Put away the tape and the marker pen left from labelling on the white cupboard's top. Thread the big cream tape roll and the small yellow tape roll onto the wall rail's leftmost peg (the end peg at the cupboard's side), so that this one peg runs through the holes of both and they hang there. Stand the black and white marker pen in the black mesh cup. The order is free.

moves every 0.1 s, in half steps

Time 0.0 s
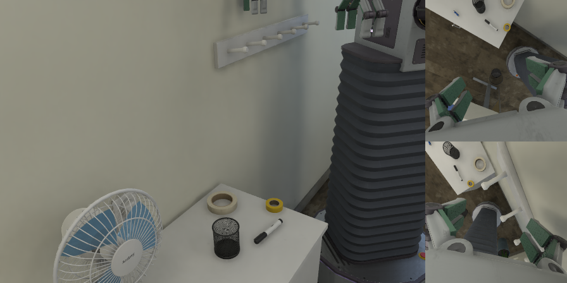C527 R533535560500600500487500599112e595475640 L586542465500600500487500599112e679503430

R503498503 L503496503500500500460
L501508498502496501460
L498526490506490501460
L492548483512484503460
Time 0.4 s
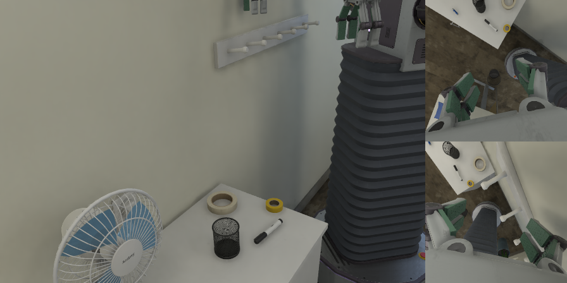C527 R533536560500600500487500599112e595475640 L585546463500600503481497598074e679505429

L486570476516476503465
L485576480516476503500
L488568488512480503500
L492560494509482504500
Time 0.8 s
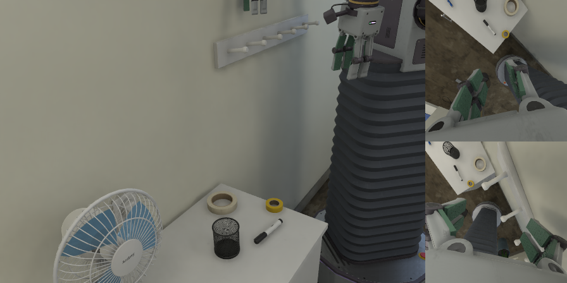C527 R533536559500600500487500599112e595475640 L581563458496599514465485593050e679522424

L494556499508484501500e490594487
Re496504494 L495552502506488501500e485590495
R503496503 L496548498502488501500e487576501
L497550497502488501500e497562503
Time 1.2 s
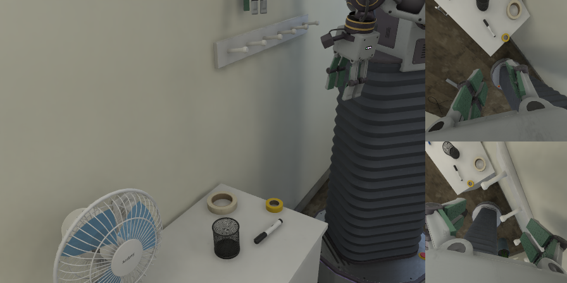C527 R533535560500600500487500599112e595475640 L578575458494598518456481588050e677544423

L493550497504488502500e503538503
L484572502504486500500e499518502
L476588505503484499500e493512501
L473592512502484501500e481542507
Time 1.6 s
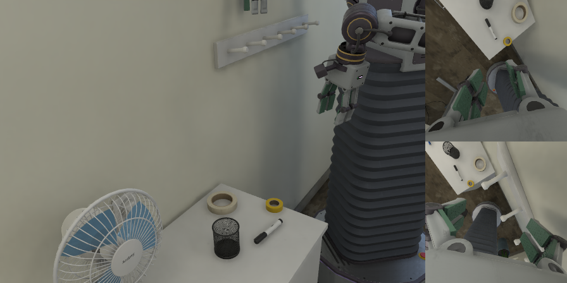C527 R533535560500600500487500599112e595475640 L574592458492598521447478582050e676551423

L468590517500486500500e473566512
L466592518498488499500e466574518
L464592517496490498500e461578524
L464588521494490499500
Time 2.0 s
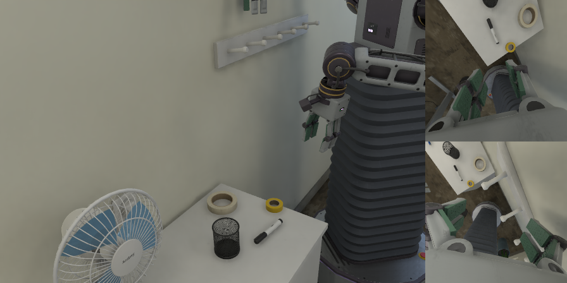C527 R533535560500600500487500599112e595475640 L565614461492598519439480577050e670566427

L464586526492492499500
L465586524492494499500
L465588524491494496500
L463588525491494496500
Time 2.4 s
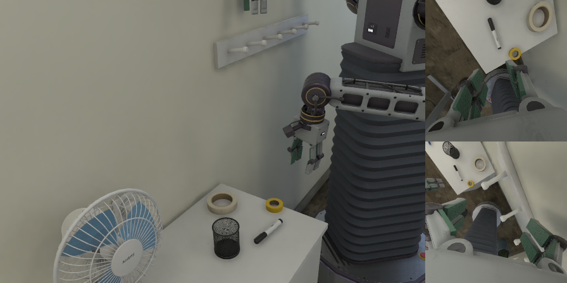C527 R533535560500600500487500599112e595475640 L557634466495599513435487575050e660580434

L460588526490494498500
L460592526488494497500
L462594527488496497500
L467594525490496498500
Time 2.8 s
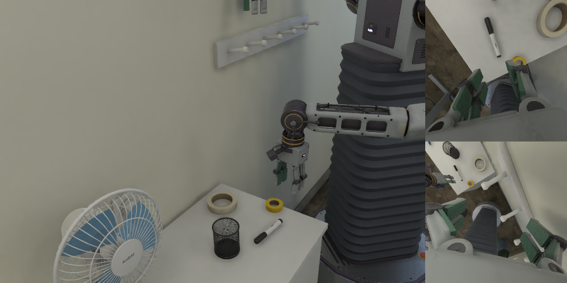C527 R533535560500600500487500599112e595475640 L548656471498600506432495573050e650591444

L472594518492496499500
L481590513492496499500
L486580511494498499500
L494562508496498500500
